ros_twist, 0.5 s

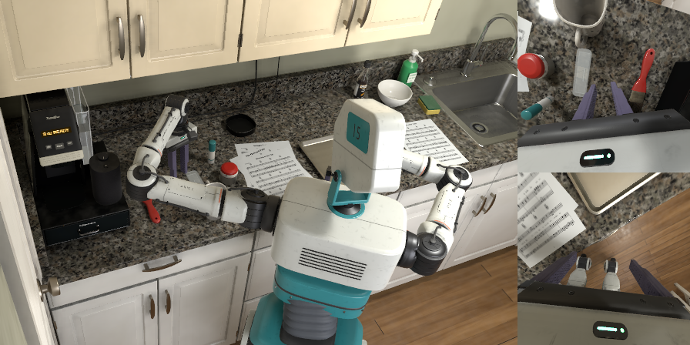R 372 -21 64, 0 0 -100, 0 -100 0, 128. L 294 536 82, -9 -7 -99, -87 50 4, 35. Base. Camera -989 112 1402, 72 9 -69, 23 -97 12

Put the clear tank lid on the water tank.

right_twist: {linear: {x: 0.000, y: 0.000, z: 0.000}, angular: {x: 0.00, y: 0.00, z: 0.00}}
right_gripper: {position: 0.128}
left_twist: {linear: {x: 0.054, y: -0.085, z: -0.044}, angular: {x: -0.27, y: 0.13, z: -0.62}}
left_gripper: {position: 0.035}
cmd_vel: {linear: {x: 0.000, y: 0.000}, angular: {z: 0.000}}
